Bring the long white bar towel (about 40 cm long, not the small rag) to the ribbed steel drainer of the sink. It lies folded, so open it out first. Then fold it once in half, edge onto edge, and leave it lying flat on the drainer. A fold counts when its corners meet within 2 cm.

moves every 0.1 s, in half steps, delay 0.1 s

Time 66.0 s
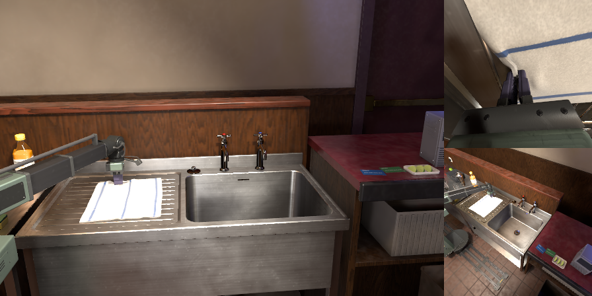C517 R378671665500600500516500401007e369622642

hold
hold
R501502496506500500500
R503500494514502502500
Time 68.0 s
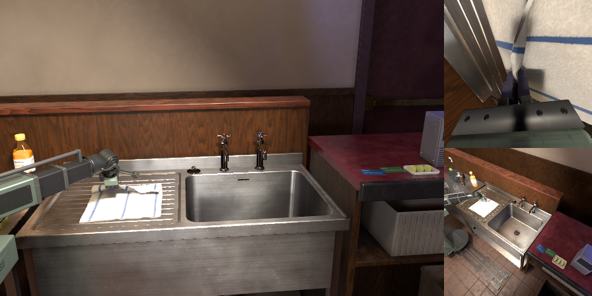C517 R382663632492583556513556418005e372622584

R508496434504500501500
R505492435509500502500
R508488434511500502500
R508488434511500502500
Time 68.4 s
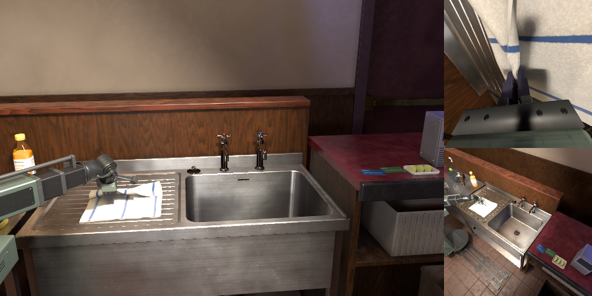C517 R384661617491579561512562422005e372623568

R508490434509500502500
R508492434507500501500
R508496434503500500490
R506498433
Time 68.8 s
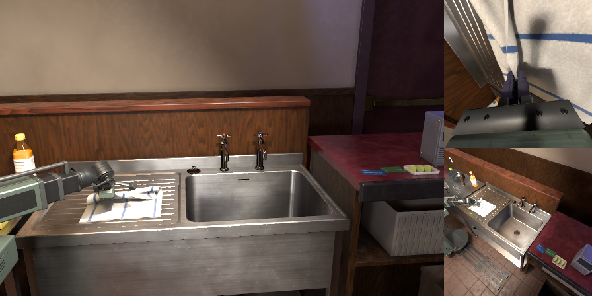C517 R385659602490575565511566426005e372623553

R507500432
R508500434500500500500
R506502449
R505502464
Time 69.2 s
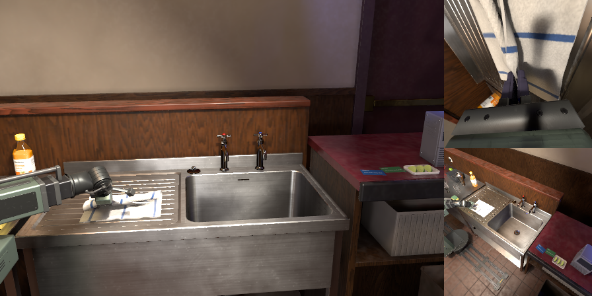C517 R387659588490575565511566426004e372622541

R503502481
hold
R500500500
hold
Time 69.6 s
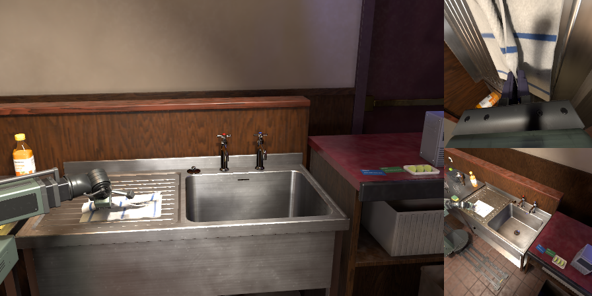C517 R387659586490575565512566425004e372623539

hold
hold
hold
R501506496496500499500
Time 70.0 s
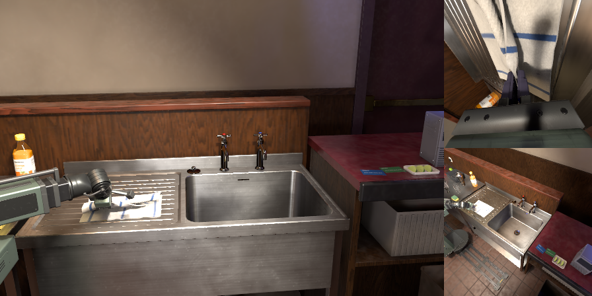C517 R387659586490575565511566426004e372623539

R502512491489500498500
R504518487481500497500
R503524484476500497500
R501524484473500497500
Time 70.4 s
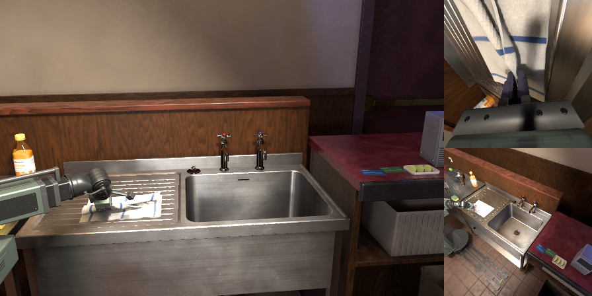C517 R388662583492582557513557419004e372622540

R501522487476500497500
R502518491480500495500
R503512494486500498500
R500506497492500500500
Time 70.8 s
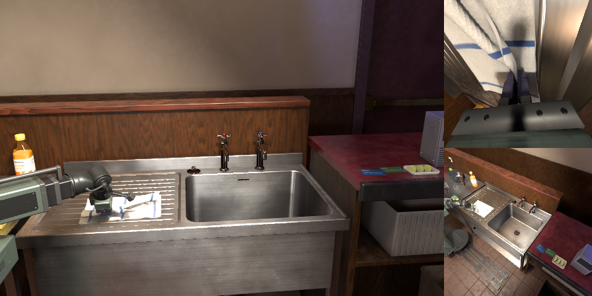C517 R388667581494591542514542410004e372623544

hold
R500500500499500499500
hold
hold
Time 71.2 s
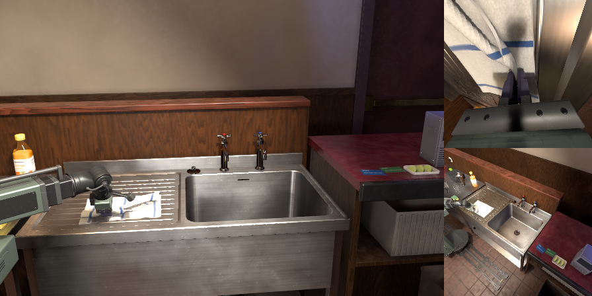C517 R388667581494591541514541410004e372623545

R501502499497500500510
R500504497494498500524
hold
R500500500499500499500
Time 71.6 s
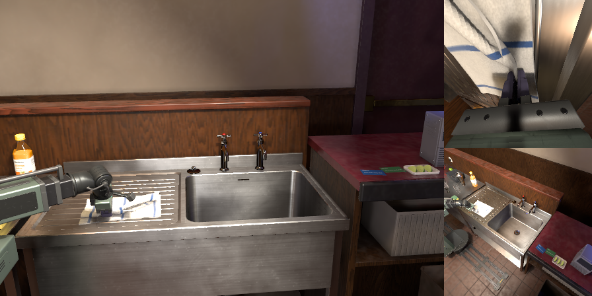C517 R388667580494592538514539409004e372623545

hold
R500500500
hold
hold
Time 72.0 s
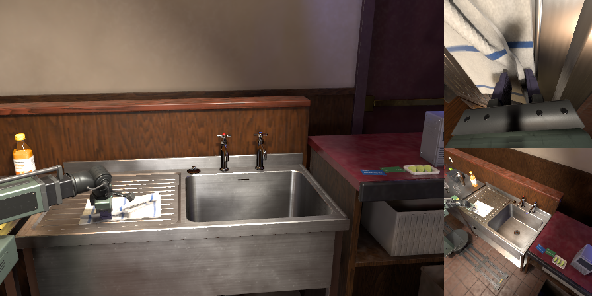C517 R388667580494592538514539409028e372623545

hold
R500500497
R501504490494500500500
R503506481490500499500
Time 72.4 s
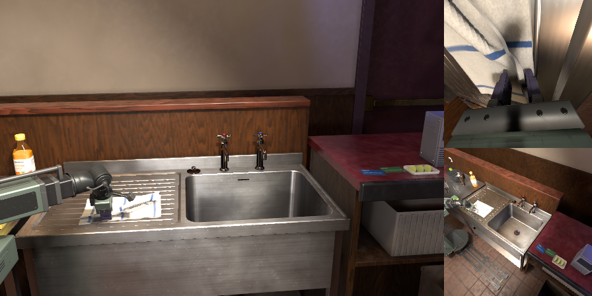C517 R388668579494593537514537408028e372623545

R506506476490500499500
R504502471
R504496469507500501500
R504488471517500502500
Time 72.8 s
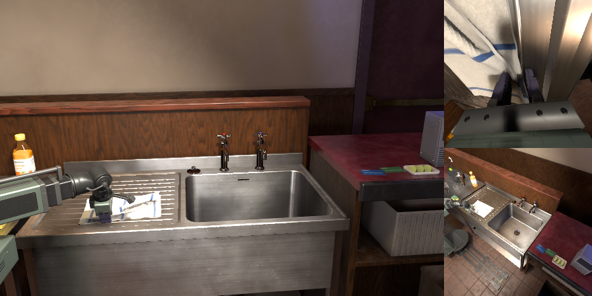C517 R389668573494593535514536408028e373623540

R502490483514500502500
hold
hold
hold
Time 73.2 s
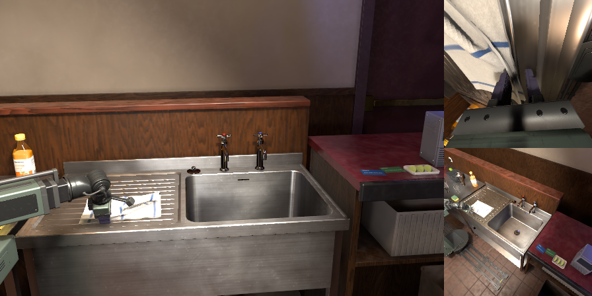C517 R390667571493591541514542410028e373623536

hold
hold
R500496500
R500482500e500482500
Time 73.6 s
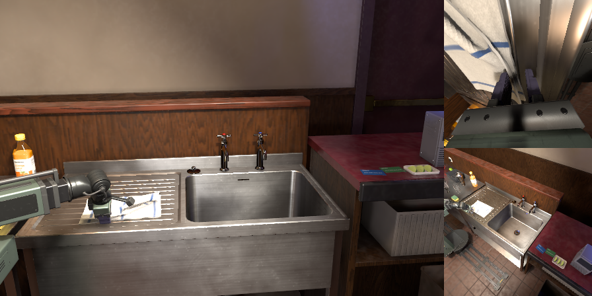C517 R390667571494591541514541410028e373622536

R500464500e500466500
R500452500e500456497
R500452500e500456497
R500458500e500458500
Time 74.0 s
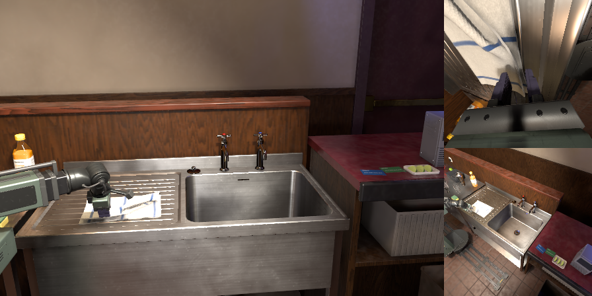C517 R390659571493591541514542410028e373616536

R500470500e500470500
hold
hold
R504502504499508501500
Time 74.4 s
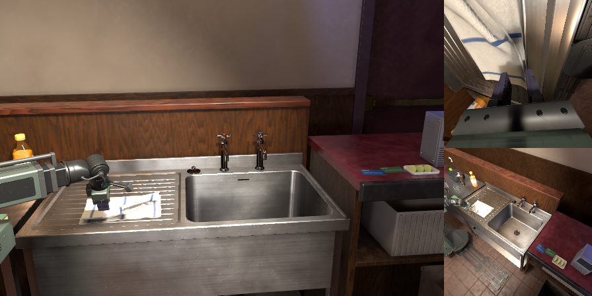C517 R390654571494591541514541410028e373609536

R509500508499516504500
R511500512499524507500
R514500515499532507500
R515500516498534509500
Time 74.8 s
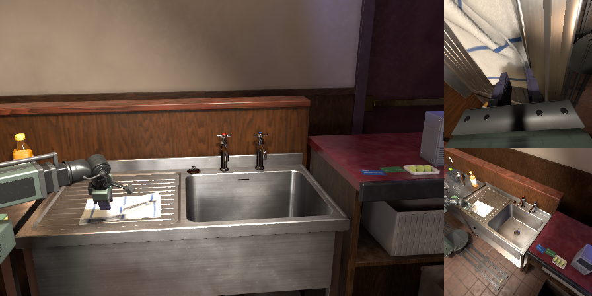C517 R392654574497591541495541409028e374610539

R518500516498534509500
R518500516498536509500
R515500516499536510500
R517500517500534508500
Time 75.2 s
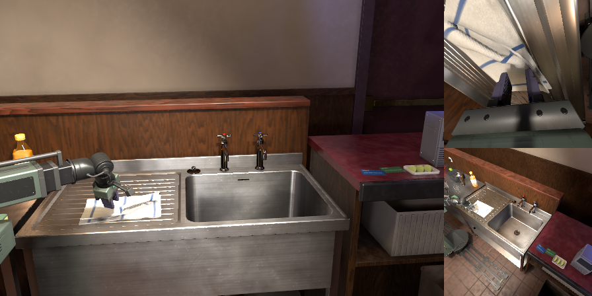C517 R396654577501592540468538413028e376609542

R517502517500534508500
R515502516500534508500
R515500516500534508500
R518498516502536507500
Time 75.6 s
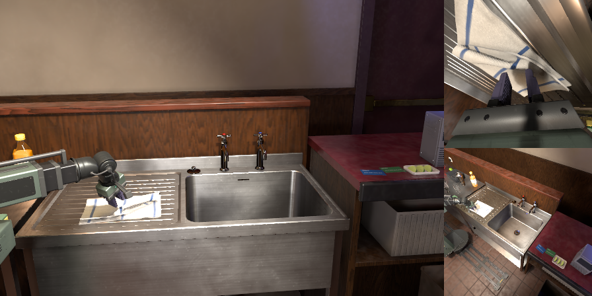C517 R399654581505592540444536426028e378610546

R518498516502536507500
R515498516503534508500
R515500516503534508500
R517500517503534508500
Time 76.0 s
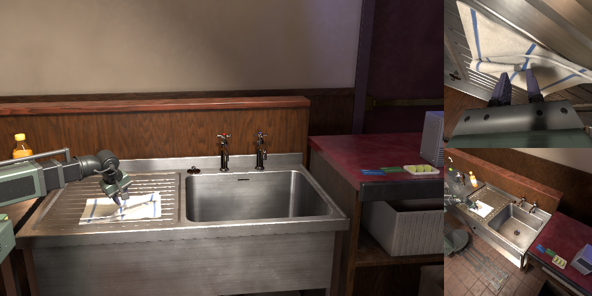C517 R403654585510591539423533445028e379609549

R517500517503534508500
R515500516503534508500
R515498516503534508500
R517498517506534508500
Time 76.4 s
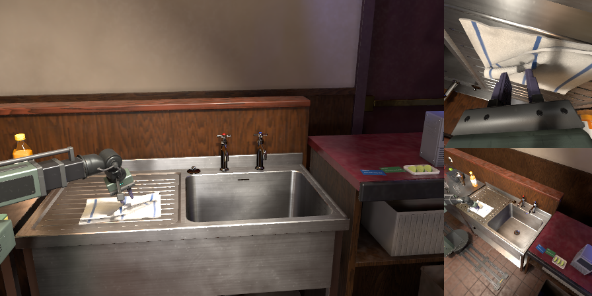C517 R407654588515591539409528468028e381609553

R518498516506534508500
R516500515505534507500
R515498516505534507500
R517498517506534508500
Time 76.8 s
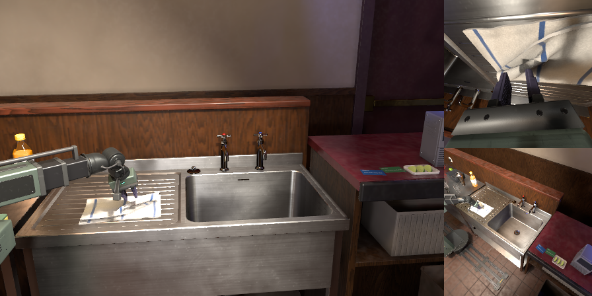C517 R410654592519590538403523495028e383610557

R517498517508534509500
R517498517509534508500
R515498516507534507500
R516498515507534507500
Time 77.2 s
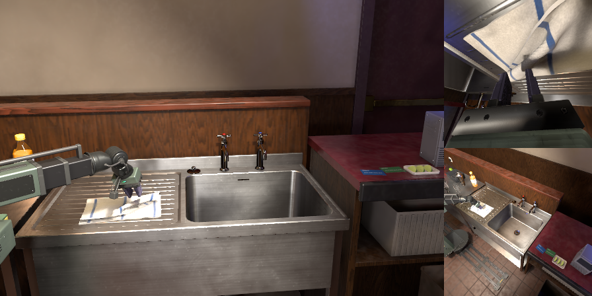C517 R414653596523590538403517519028e384610560

R518498516509534508500
R517498517509534508500
R515498516509534508500
R515496516510532507500
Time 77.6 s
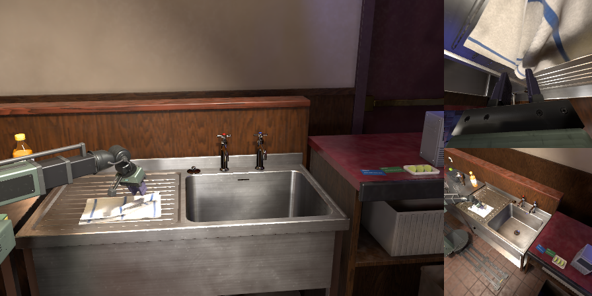C517 R418653600528589537413507548028e386610564

R515496516509532505500
R512498513506526505500
R510498509506518505500
R504498504503510503500
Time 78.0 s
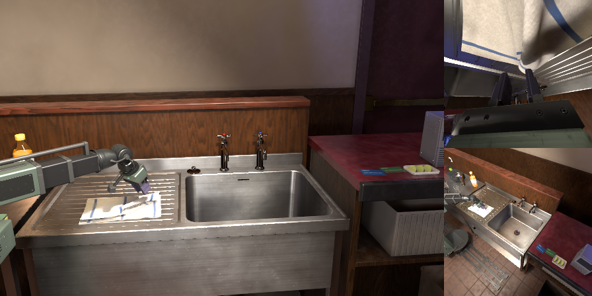C517 R421652603531588536424500565028e388610567

hold
R500500500
hold
hold
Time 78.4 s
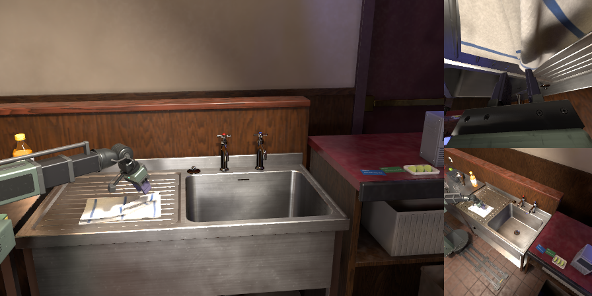C517 R421652603532588536425500566028e388609568

hold
R504506496496500504503
R507510493492502509500
R511514488485502514500
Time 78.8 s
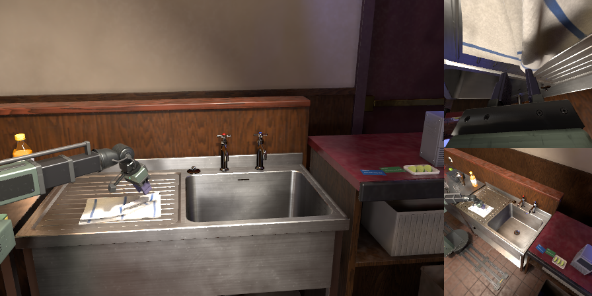C517 R422653602529590533425500566029e390610568

R512516484480502517500
R510512485484502515500
R508508488488502511500
hold
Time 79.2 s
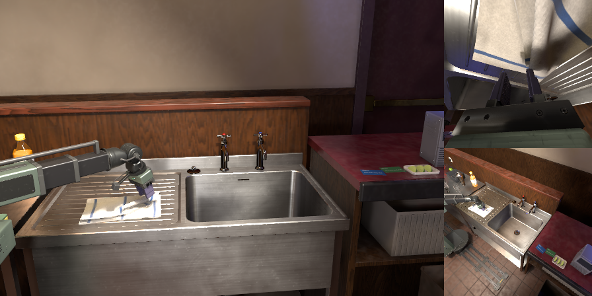C517 R424656599520595523426500567031e395610571

R503502500497500503500
R500500500
hold
R500500500
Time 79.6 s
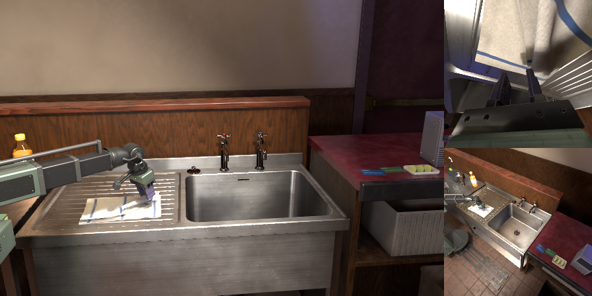C517 R424656599518596521426500567031e397610572

R500510500e500510500
R500526500e500526500
R500540500e500538500
R500546500e501544501
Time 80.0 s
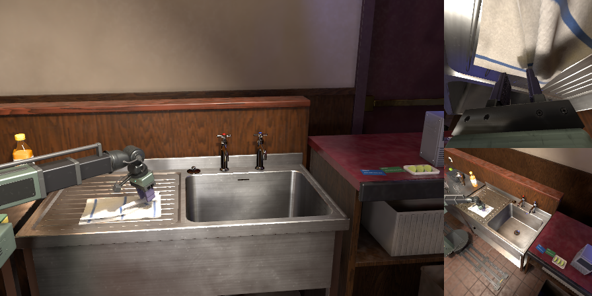C517 R424661599518596521426500567031e397615572

R500544500e500544500
R500532500e500532500
R500514500
hold
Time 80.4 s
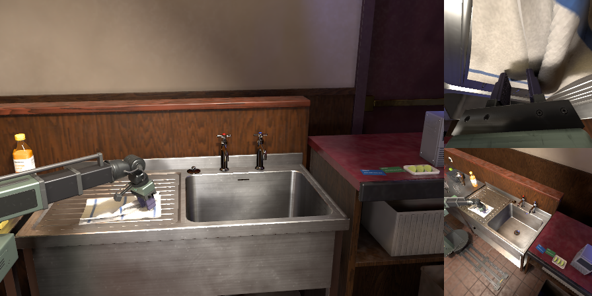C517 R424668599518596521426500567031e397621572

hold
R496500504
R492500509
R488500511
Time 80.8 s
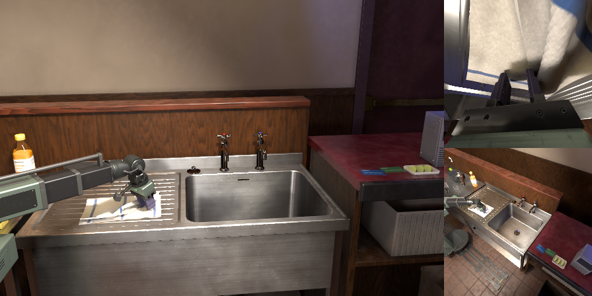C517 R423668599518596521426500567031e396621572

R484500515
R483500517
R484500515
R491504510492500506500
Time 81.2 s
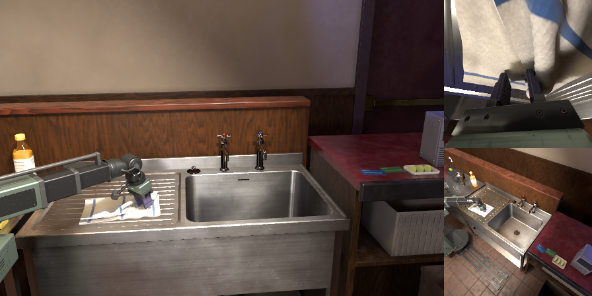C517 R420668602518596521426500567031e394621574

R495508506484502512500
R499508504481500518500
R500506500479500521500
R501504499481500518500
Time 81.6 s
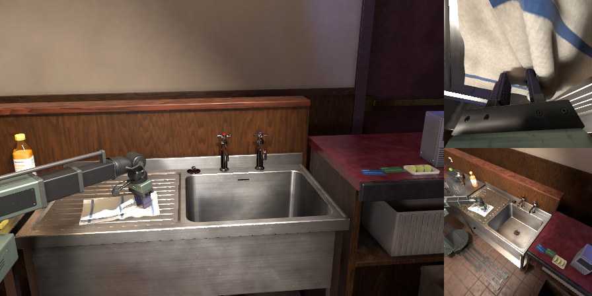C517 R419670603506600507426500568031e399621582

R500502500487500512500
R500500500492500506500
hold
hold
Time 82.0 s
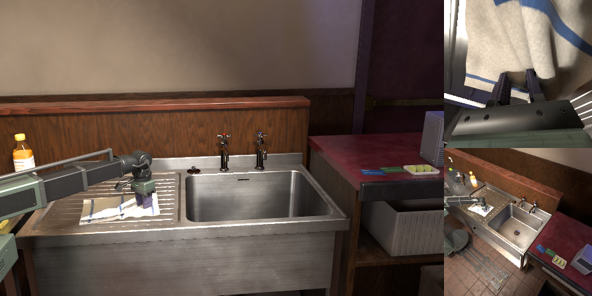C517 R419670603500600500426500568031e401621586

R500500500500500500494
hold
hold
hold
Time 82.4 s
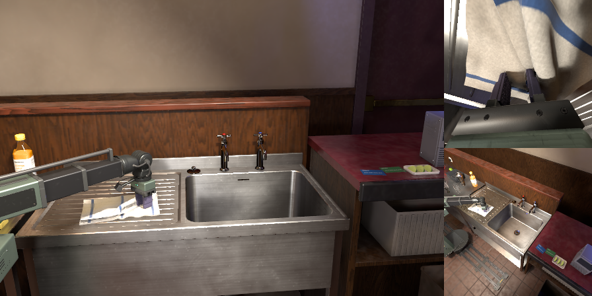C517 R419670603500600500426500568026e402621586

R500500500500500500492
R497500503
R496500504501500499493
R495500506
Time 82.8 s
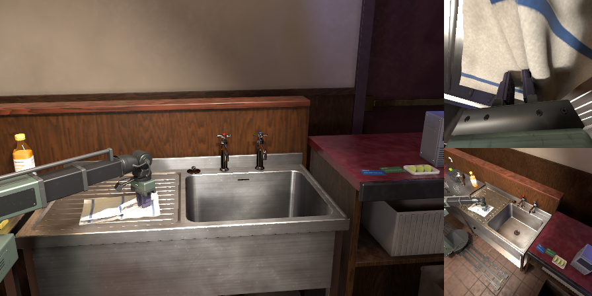C517 R418670604500600500426500568010e401621586

R495500506500500500489
R495500506
R496500504
R496500504
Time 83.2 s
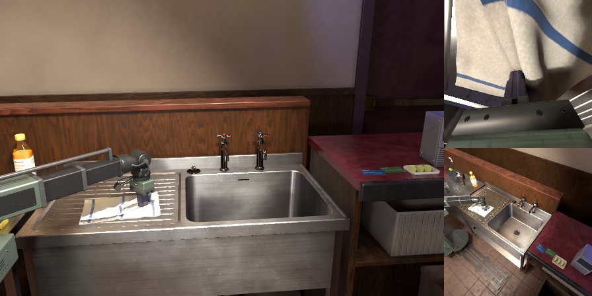C517 R417670605500600500426500568000e400621587

R496500504
hold
hold
hold
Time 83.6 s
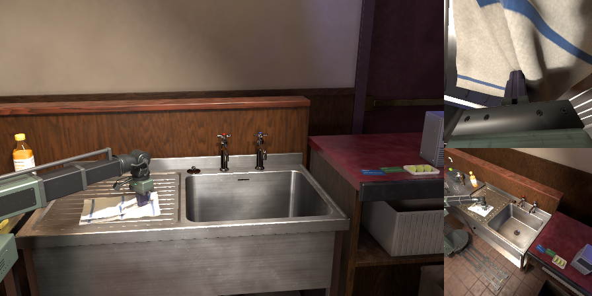C517 R417670606500600500426500568000e400621588

R500500500507500495510
R500500500515500489509
R501496499522500485500
R501492499527500481500
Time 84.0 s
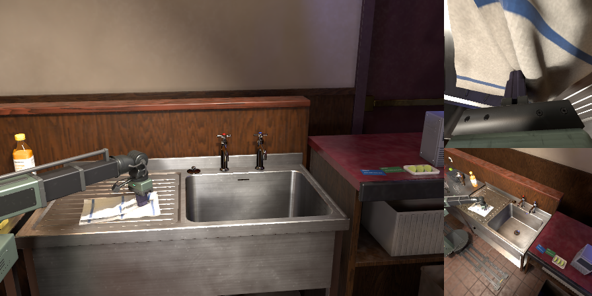C517 R417670606507599509426499568000e396621583

R501488499531500480500
R501484499530498478507
R501480499528496477500
R499476499527492476519
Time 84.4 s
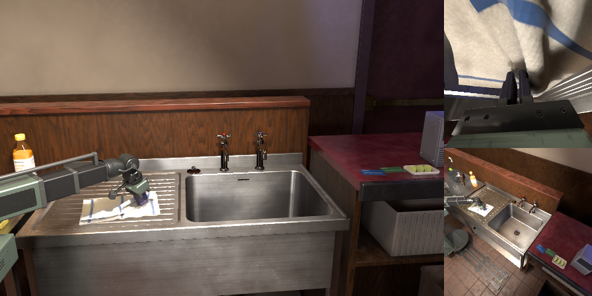C517 R417667605522593531425496566009e389621573

R496474502525488474500
R495472503523486475516
R489474506519488479500
R481478510515490484512
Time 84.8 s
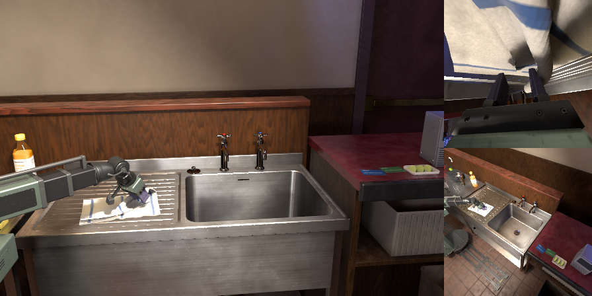C517 R416661606533581548418499558039e382621565

R468488515
R463502515499498501500
R477516511486500509500
R493528505475500516500
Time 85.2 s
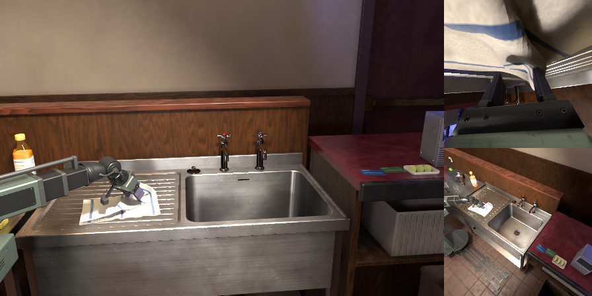C517 R409661609533582548417500556051e377621567

R500532500470500522500
R501528499470500522500
R500520500475500516500
R500512500482500511500
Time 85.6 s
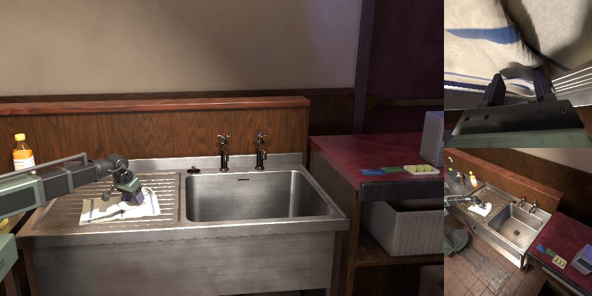C517 R409666609521593531417500556051e382621574

R500506500491500508500
hold
hold
R500500500499500499490
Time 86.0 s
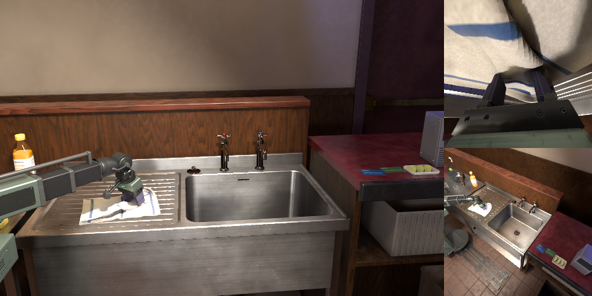C517 R409668609517595526417500556051e385621578

hold
hold
hold
hold
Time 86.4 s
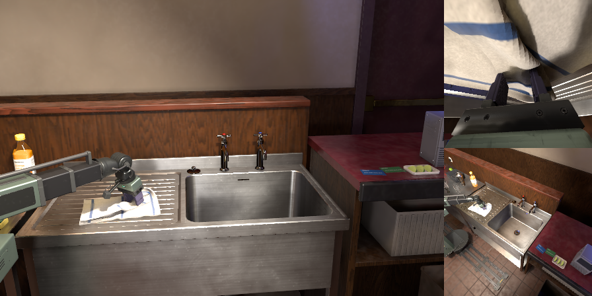C517 R409668609517595525417500556042e385621578

hold
R500500500501500499490
hold
R499500501500500500490
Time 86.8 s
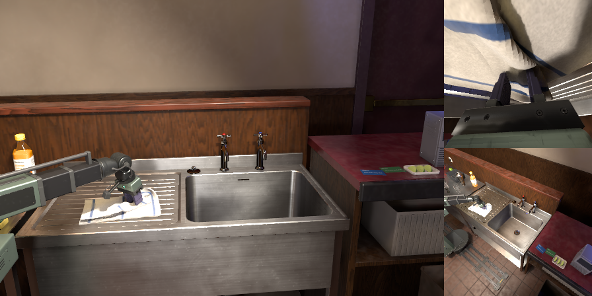C517 R409668609517595526417500556032e384621578

hold
R499500501500500500490
R497500503
R497500503500500497494
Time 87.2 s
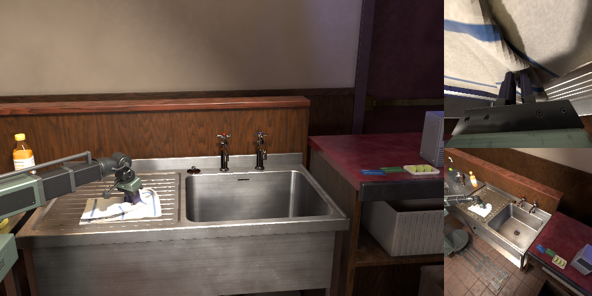C517 R409668609517595525417500556012e384621578

R497500503500500497494
hold
R499500501
R497500503
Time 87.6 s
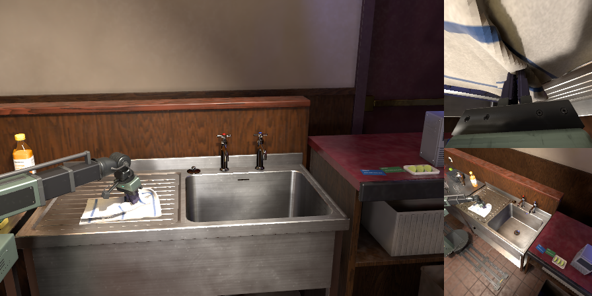C517 R408668610518595525417501556005e383621578

R497500503501500501490
hold
R501500501
hold
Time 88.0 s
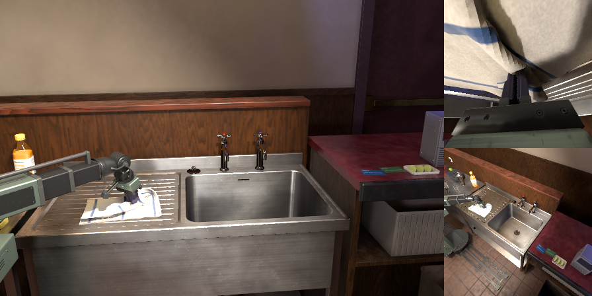C517 R408668610517595525417500556004e383621579

hold
R501500501500498500510
R501500501500498500522
hold
